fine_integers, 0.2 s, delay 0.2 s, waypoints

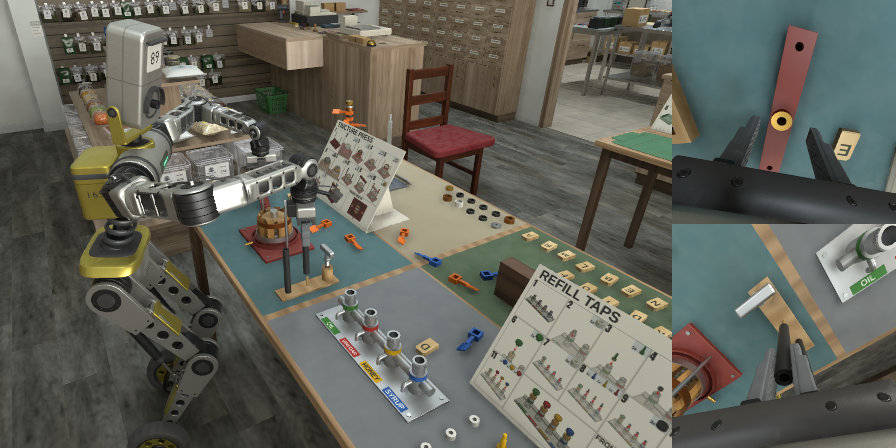R 493 -272 159, 0 0 -100, -1 -100 0, 16. L 386 339 62, 0 0 -100, 100 6 0, 56. Base. Camera 404 -1390 817, 13 87 -48, 99 -15 0
49307,-27200,15862,-31397,109,20,1645,38571,33922,6174,21570,22840,-16,5610,0,0,0

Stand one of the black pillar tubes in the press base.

49307,-27200,17462,-31405,95,45,1045,38646,33857,6130,21661,22748,-17,5610,-6,6,2
